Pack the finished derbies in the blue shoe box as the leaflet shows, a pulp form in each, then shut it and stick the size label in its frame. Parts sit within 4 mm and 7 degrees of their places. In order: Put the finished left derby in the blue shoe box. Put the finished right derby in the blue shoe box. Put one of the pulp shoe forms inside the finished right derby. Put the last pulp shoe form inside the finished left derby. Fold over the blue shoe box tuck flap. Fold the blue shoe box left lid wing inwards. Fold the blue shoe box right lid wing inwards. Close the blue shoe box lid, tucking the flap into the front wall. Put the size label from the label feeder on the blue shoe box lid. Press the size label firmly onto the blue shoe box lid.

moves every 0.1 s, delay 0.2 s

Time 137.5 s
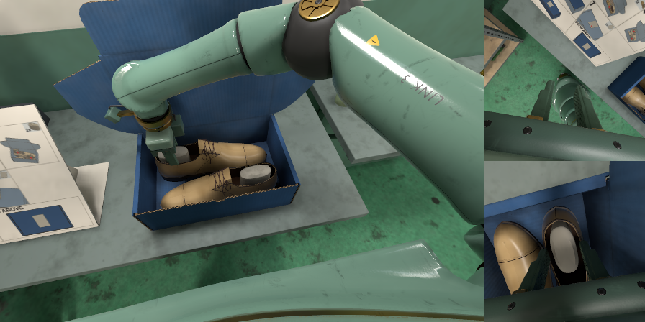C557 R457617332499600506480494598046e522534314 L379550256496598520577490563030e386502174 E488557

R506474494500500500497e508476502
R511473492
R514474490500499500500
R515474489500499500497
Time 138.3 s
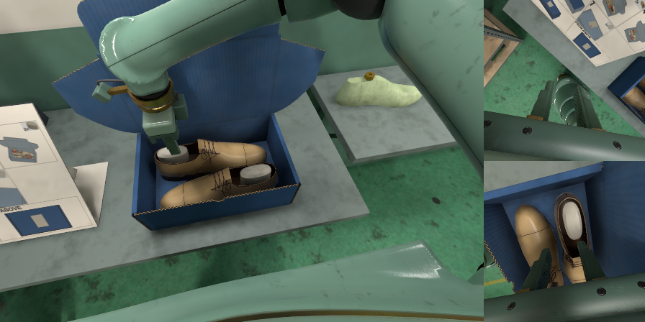C557 R464597326498600507479493598040e532516316 L379549255496598520577490563030e387502174 E488557

R518486490497500499497
R514490492497500499500
R510493494
R505497497499500499500
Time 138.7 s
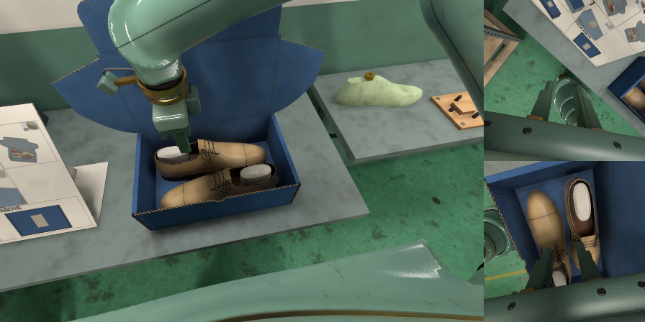C557 R472590321499600503479497598034e540510316 L379549255496598520577490563030e387502174 E488557

hold
hold
hold
R501499499
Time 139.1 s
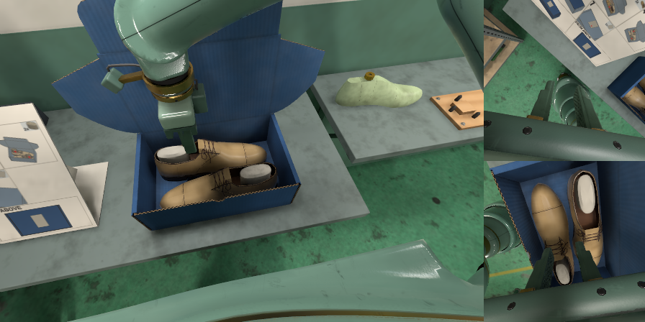C557 R474588320500600502479498598034e542509316 L379549255496598520577490563030e387502174 E488557

R501495499e502498500 L501495499e500495499
R500488499e503496501 L500489499e499488499
R500481500e503492500 L500482499e499481499
R501476500e504488499 L501476499e500478499
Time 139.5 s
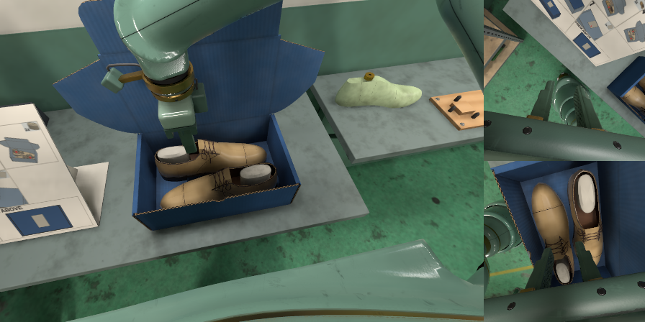C557 R474588319500600502479499598034e542509316 L379549256496598520577490563030e387501174 E488557

R501476500e504486498 L501475499e500478499
R500478500e502486498 L501478500e499479499
R500482499e501487498 L500481500e497481499
R500482499e501486498 L500481500e497481499
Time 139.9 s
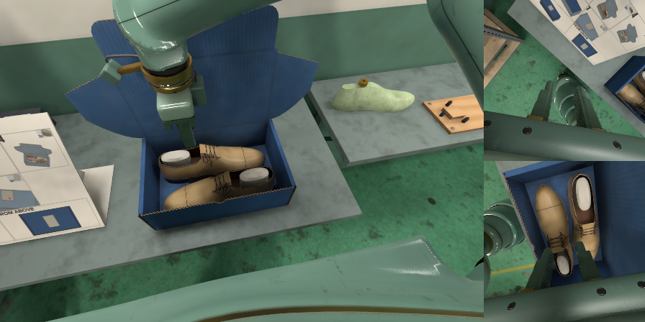C557 R474586322500600502479498598034e543513318 L378548258496598520577490563030e386501176 E488557

R500480500e501485498 L500481500e498480499
R500480500e501484498 L500480500e499479499
R500481500e501485498 L500480500e498480499
R500481500e501485499 L500480500e498480499
